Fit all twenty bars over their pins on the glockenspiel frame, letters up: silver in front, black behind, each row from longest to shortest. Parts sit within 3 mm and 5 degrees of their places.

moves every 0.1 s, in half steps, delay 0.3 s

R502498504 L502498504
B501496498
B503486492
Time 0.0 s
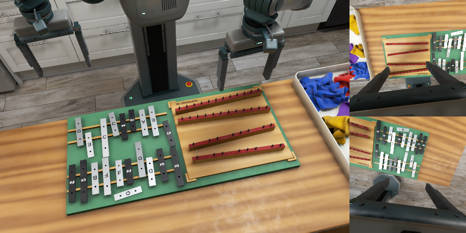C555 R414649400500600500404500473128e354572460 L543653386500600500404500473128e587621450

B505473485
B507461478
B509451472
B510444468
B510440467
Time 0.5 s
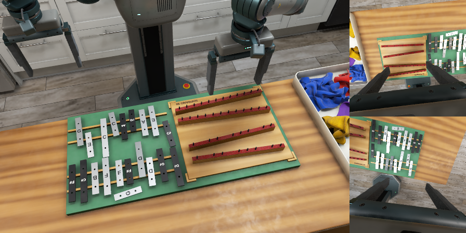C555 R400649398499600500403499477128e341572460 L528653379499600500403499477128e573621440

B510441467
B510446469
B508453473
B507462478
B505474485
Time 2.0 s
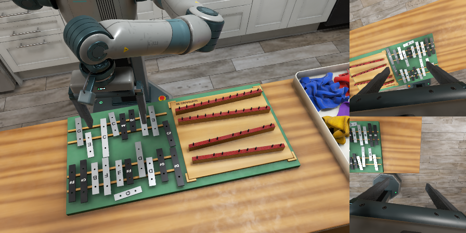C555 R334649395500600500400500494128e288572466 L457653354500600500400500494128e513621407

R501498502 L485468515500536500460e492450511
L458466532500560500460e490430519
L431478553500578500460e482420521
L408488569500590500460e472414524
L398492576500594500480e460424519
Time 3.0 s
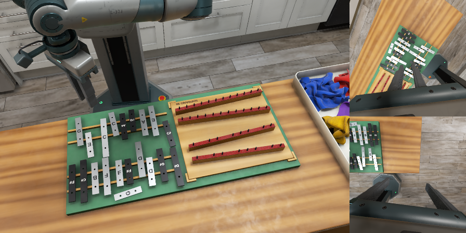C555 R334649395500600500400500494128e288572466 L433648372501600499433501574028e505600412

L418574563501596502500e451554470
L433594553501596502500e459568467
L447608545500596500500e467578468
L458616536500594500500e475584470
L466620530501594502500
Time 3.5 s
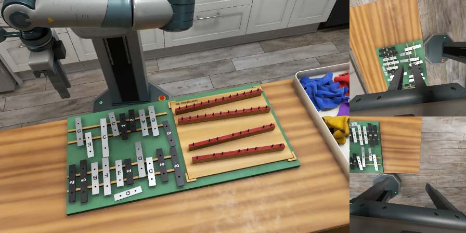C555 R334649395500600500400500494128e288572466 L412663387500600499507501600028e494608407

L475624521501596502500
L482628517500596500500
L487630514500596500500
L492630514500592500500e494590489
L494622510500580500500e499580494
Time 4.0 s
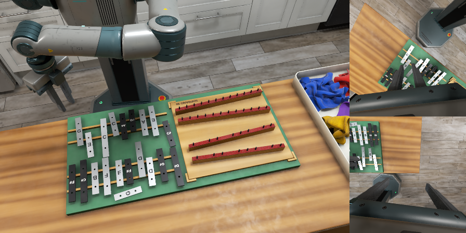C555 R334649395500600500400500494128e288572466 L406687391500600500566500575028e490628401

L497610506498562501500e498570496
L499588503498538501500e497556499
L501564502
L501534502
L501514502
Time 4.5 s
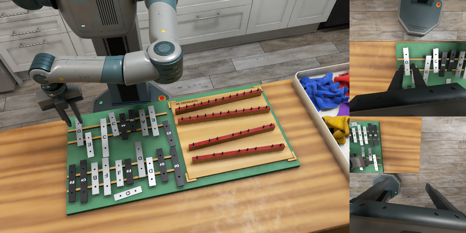C555 R334649395500600500400500494128e288572466 L404715393500600500596500527028e489645399

hold
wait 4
L504496503
hold
hold
hold
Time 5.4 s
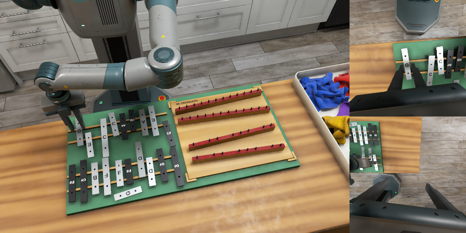C555 R334649395500600500400500494128e288572466 L404718393500600499596500527028e489648399

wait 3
L496510502
L494524501
L494528501
L496524502
L500516500
L501512502
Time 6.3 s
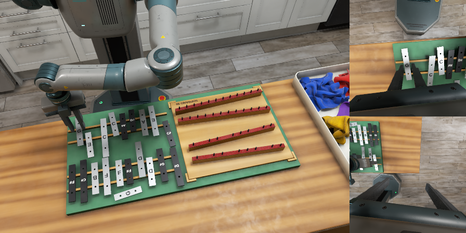C555 R334649395500600500400500494128e288572466 L403721393500600499596500527028e488650399

hold
hold
L501500502
hold
hold
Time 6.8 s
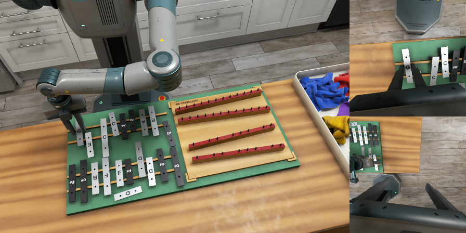C555 R334649395500600500400500494128e288572466 L403724393500600499596500527028e487651399

L503498501500500500472
hold
hold
hold
hold
hold
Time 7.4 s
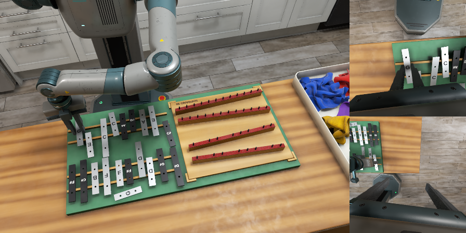C555 R334649395500600500400500494128e288572466 L403724392500600499596500527021e487651399

L504476503
L511452503501496502500
L537428509501484502500
L569422515500466500500
L604432519500444500500
L626452522502426499500e615468524
L636474524502414499500e625480532
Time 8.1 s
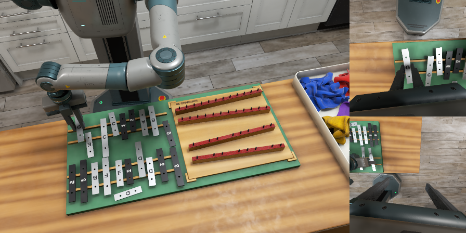C555 R334649395500600500400500494128e288572466 L408714393499600499594501535021e494646400

L640488526502410499500e632488542
L640494526502408499500
L640494526502408499500
L639498525502408499500
L640502522502408499500
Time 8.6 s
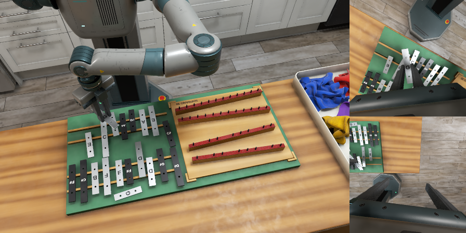C555 R335649395500600500400500494128e288572466 L439707399499600499550501587021e521641408

L641504521503408501500
L642502523503408501500e617500593
L643500524502408499500
L641500525502408499500
L641500525502410499500
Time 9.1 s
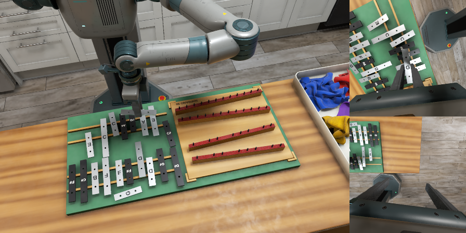C555 R335649395500600500400500494128e288572466 L467708403499600500489500599021e549642425

L640500524502410499500
L641498521499410498500
L641498521499408498500
L640496524499408498500
L639498525502410499500
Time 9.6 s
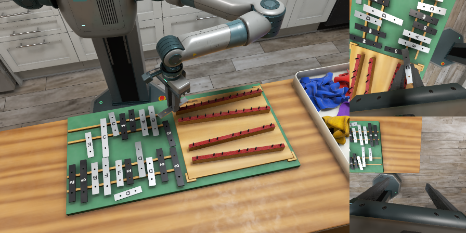C555 R335649395500600500400500494128e288572466 L498708408499600500428499569021e571643451

L637498526502410499500
L634500525502412499500
L629502523499424498500
L619504522499442498500
L594510517499466498500
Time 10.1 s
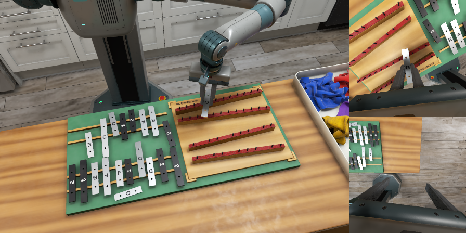C555 R335649395500600500400500494128e288572466 L528708412499600500400499507021e583644478

L566516512
L533514507
L514506504
hold
hold
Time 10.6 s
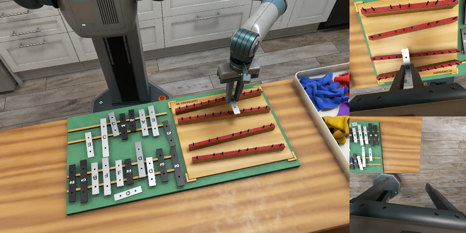C555 R335649395500600500400500494128e288572466 L548711416500600500402500480021e586645492

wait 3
L496498502
hold
L496498500
hold
hold
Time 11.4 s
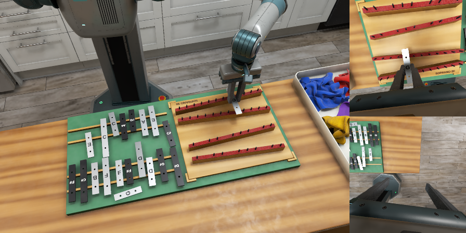C555 R335649395500600500400500494128e288572466 L548711416500600500402500480021e586645492

hold
L499496503
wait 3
L500500504
L503504505
L504506507
L503508505
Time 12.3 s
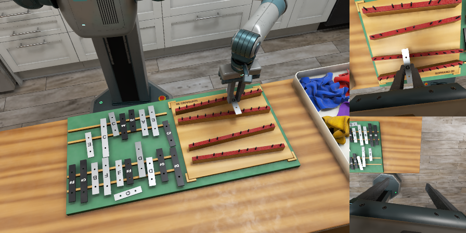C555 R335649395500600500400500494128e288572466 L548711416500600500402500480021e586645492

L500512504
L499518503
L501522502
L502524504
L500516504
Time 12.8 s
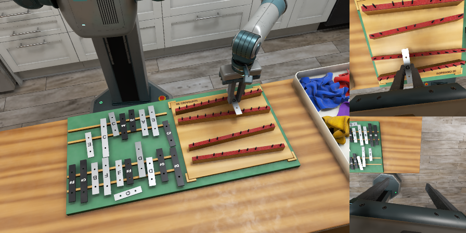C555 R335649395500600500400500494128e288572466 L548713417500600500402500480021e586645493

L500508504
hold
hold
hold
L500500504500500500514
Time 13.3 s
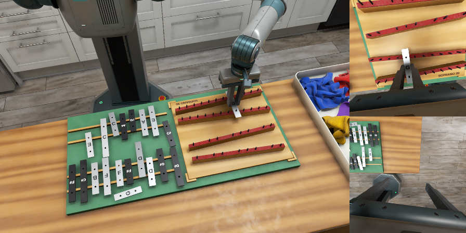C555 R335649395500600500400500494128e288572466 L548717416500600499402500480021e586646493

L500500504500500500507
hold
hold
hold
hold
L498486501
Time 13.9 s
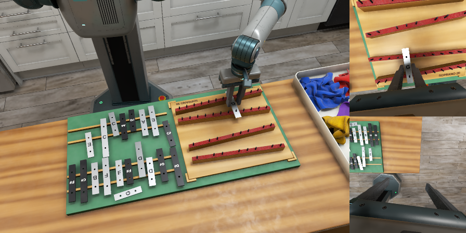C555 R335649395500600500400500494128e288572466 L549717417500600499402500480028e586646494

L497474499
L489462497
L477458492500502500500
Re503502496 L459466484500518500500e493490458
L443478474500540500500e490490444
L431488469497568499500
L425494468497590499500
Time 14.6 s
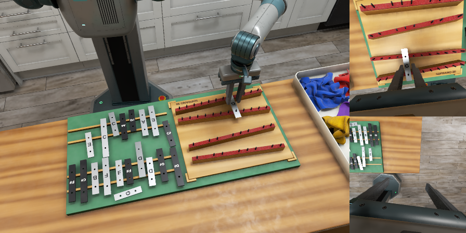C555 R335649395500600500400500494128e288572466 L546711416500600499402500481028e585645491

L423496467496604500500
L423498467496610502500
L421496468496610502500e478496430
L418496467496610502500e474494428
L418498467497610504500e470492425
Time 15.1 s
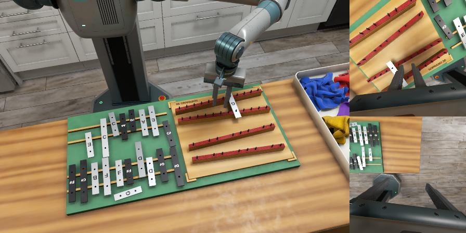C555 R335649395500600500400500494128e288572466 L531709408499600498408500539028e582644476

L420498466497610504500
L421496468497610504500
L421496468497612504500
L422498470498612505500
L422500470500610504500
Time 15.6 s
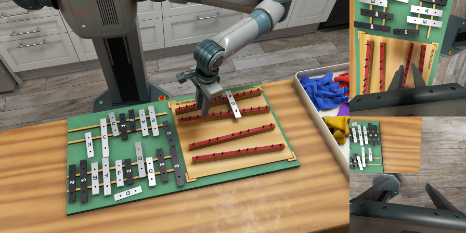C555 R335649395500600500400500494128e288573466 L514709401496600499468500595028e576643460

L425502470500610504500e447504420
L426504470502610504500e446502422
L435518472502610504500e445508425
L443532479502608504500e446516434
L460542485501592502500
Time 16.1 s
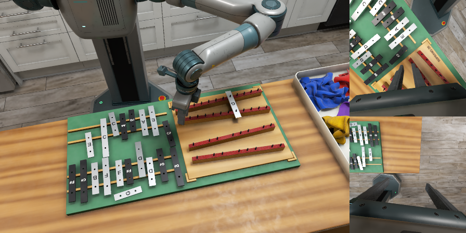C555 R335649395500600500400500494128e288572466 L495710393493600505557500582028e566644443

L478544494501572502500
L490538499498542501500
L496528502498520501500
L499516503
hold
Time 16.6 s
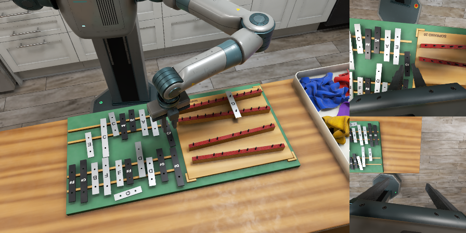C555 R335649395500600500400500494128e288572466 L487718389497599510595500532028e558648433

hold
hold
hold
hold
hold
L501498502
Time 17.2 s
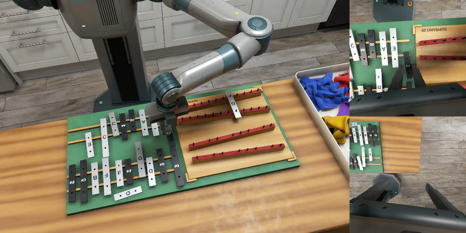C555 R335649395500600500400500494128e288572466 L487720389497600509595500530028e558649433

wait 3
L501498502
hold
hold
L501502502
L503506501
L501516502503500501500
L502522504
L500524504
L501520502
hold
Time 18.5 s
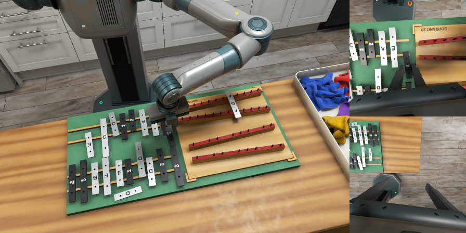C555 R335649395500600500400500494128e288572466 L487722389497599510595500530028e558651433

hold
L499500503
hold
hold
L501498502498500501472
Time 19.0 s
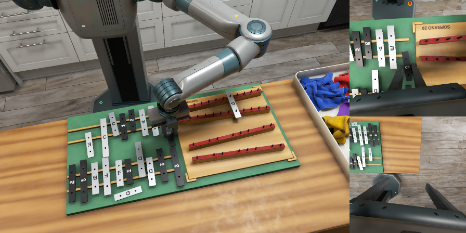C555 R335649395500600500400500494128e288572466 L487725389497599511595500530028e557652433

hold
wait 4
L501492502
L501484502
L501476502
L499468503
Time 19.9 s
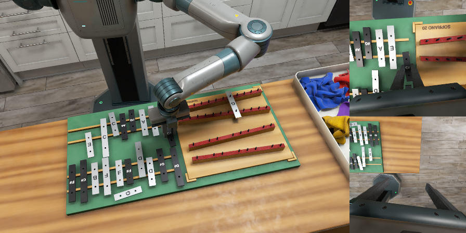C555 R335649395500600500400500494128e288572466 L487725389496599510595501530021e558652434

L498460501
L498454501500498500500
L498450501501484497500
L502448499499464498500e503470501
L515452494499440498500e511472512
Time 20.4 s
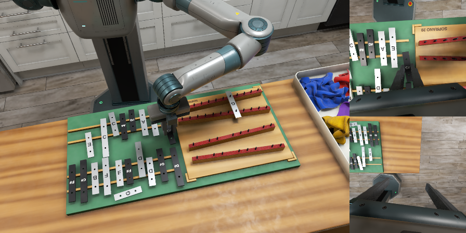C555 R335649395500600500400500494128e288572466 L487718389496599510595501530021e558649434

L532462487497418499500e523476526
L545476482497406499500
L553488480497402499500
L557494478498402496500
L558496477498402496500
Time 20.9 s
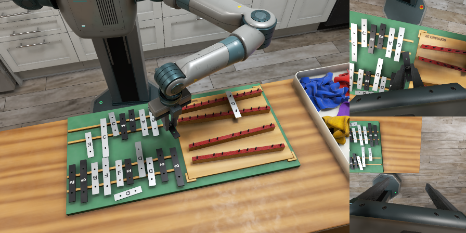C555 R335649395500600500400500494128e288572466 L492709387494600506572500570021e561644437

L557496476500400496500
L557496476500400496500e517496523
L558498477500400496500e511490517
L559500479500400496500
L557500480500400496500
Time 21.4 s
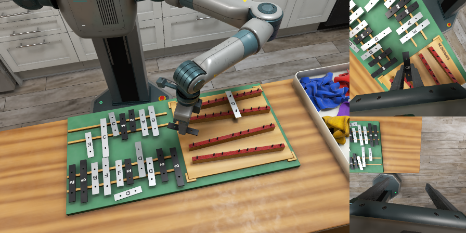C555 R335649395500600500400500494128e288572466 L503709382493600501512500599021e566644444

L556498481501400497500
L556496481501402497500
L556496481503402496500
L556498481503400496500e501496502
L555500479504400498500e500496500
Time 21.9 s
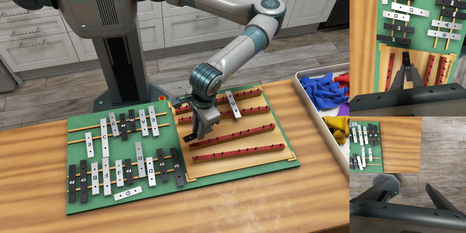C555 R335649395500600500400500494128e288572466 L517709377497600497434500575021e569643448

L549500482504400498500e499498498
Re501498493 L542502484502404499500e497498495
L533504489502418499500
L525506491502436499500
L518508495502462499500
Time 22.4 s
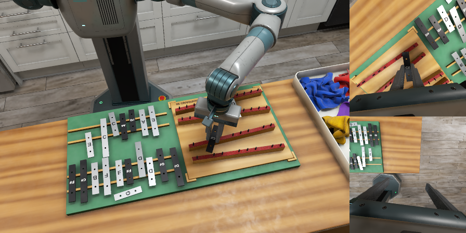C555 R335649395500600500400500494128e288572466 L528709373500600499400500510021e569642448

L508510498500482500500
L503508501
hold
hold
hold
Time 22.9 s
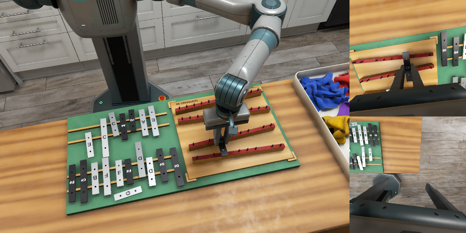C555 R335649395500600500400500494128e288572466 L532712371500600500402500480021e569643448

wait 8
L496502502
L496510500
L496516500
L498520501
L499522503
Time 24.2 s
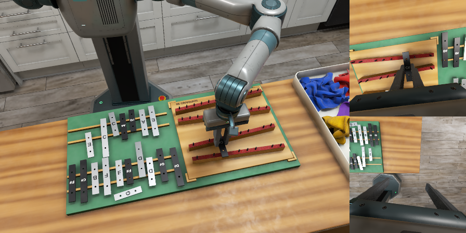C555 R335649395500600500400500494128e288572466 L532712371500600500402500480021e569643448

L499524503
hold
hold
L498500501
hold
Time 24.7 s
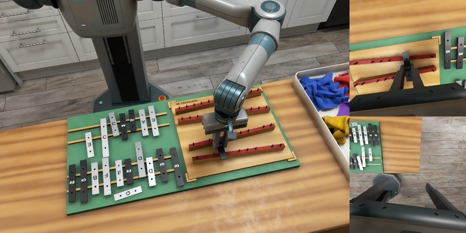C555 R335649395500600500400500494128e288572466 L531717371500600500402500480021e569646448

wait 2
L499498503500500500514
L499498503500500500507
hold
L501498502
hold
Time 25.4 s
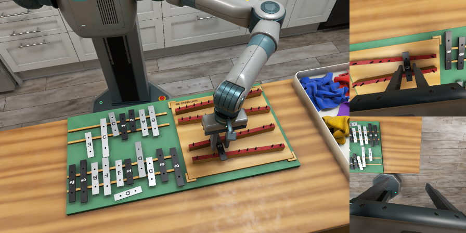C555 R335649395500600500400500494128e288572466 L531718371500600500402500480028e569646448

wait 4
L499482503
L496468502
L477454504
L454452507500502500500
L425464509500516500500e481482474
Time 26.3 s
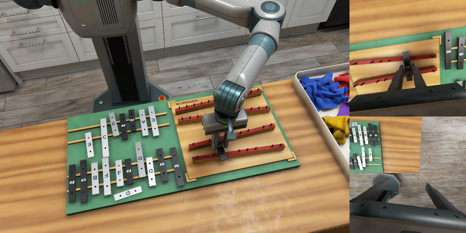C555 R335649395500600500400500494128e288572466 L531716371500600500402500480028e569645448

L406480512500536500500e474484464
L397492511497564499500
L392496511496586500500
L392496511496598502500
L392498511496602502500
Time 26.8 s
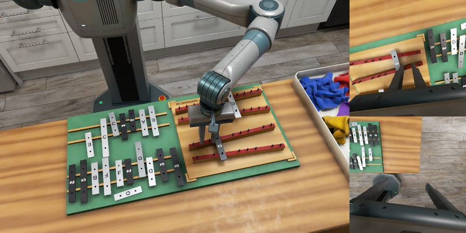C555 R335649395500600500400500494128e288572466 L514709373500600499400500506028e565642442

L392498511496604502500
L393498513497604504500e455502451
L391500514497602504500e454498452
L391500514497602504500
L390502515497604504500
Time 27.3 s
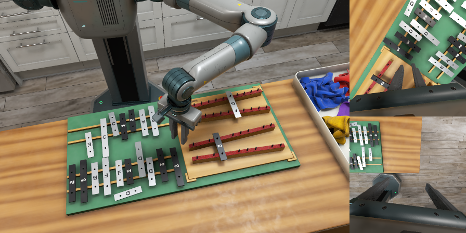C555 R335649395500600500400500494128e288572466 L490709374497600497433500574028e557642433

L390500515500604504500
L390500516500604504500
L391500518500602504500
L391498518500602504500e424502448
L393498517500604504500
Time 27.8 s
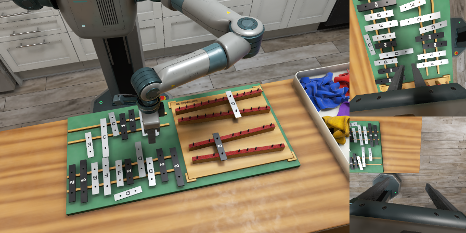C555 R335649395500600500400500494128e288572466 L466710377493600501506500600028e545643421

L393496517502604504500
L393496517502604504500
L395502516503602505500
L402512517504600503500e400510459
L423530513504586503500
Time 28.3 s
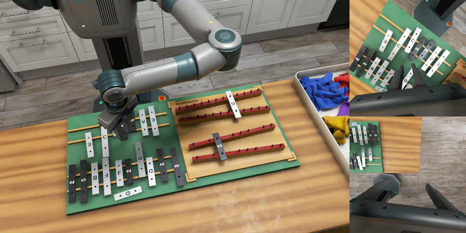C555 R335649395500600500400500494128e288572466 L442709380494600507575500566028e526644410

L447546508501566502500
L473550505501540502500
L490540503
L498524501
hold
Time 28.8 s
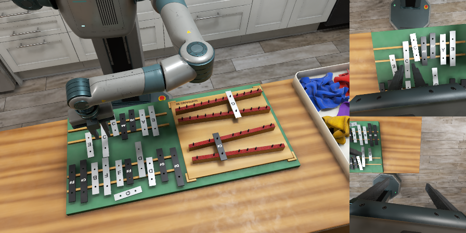C555 R334649395500600500400500494128e288572466 L428717382498599512598499519028e510649403

hold
hold
hold
hold
hold
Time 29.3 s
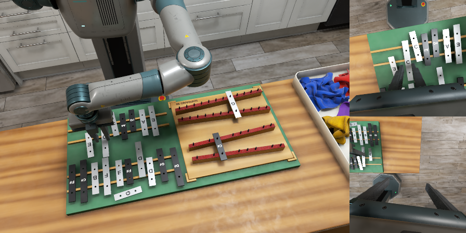C555 R334649395500600500400500494128e288572466 L428720382498599512598500518028e509651403

L504498503
L506498503
hold
L504498503
hold
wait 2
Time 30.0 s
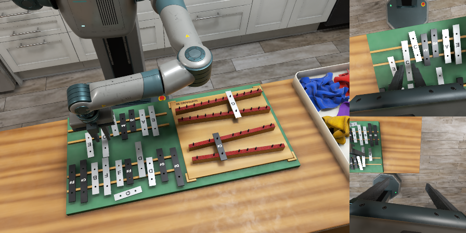C555 R334649395500600500400500494128e288572466 L428720382498599512598500518028e510651404

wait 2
L501502502
L502506504
L503514505
L502520508
L501522506
L503520505
L502512504
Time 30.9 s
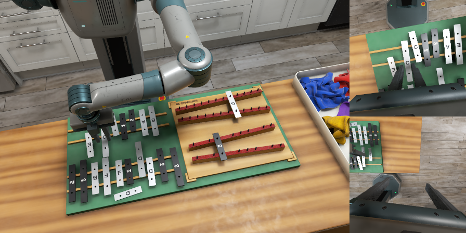C555 R334649395500600500400500494128e288572466 L428722383498599512598500518028e510652404

hold
hold
hold
L501498502498502501472
hold
hold
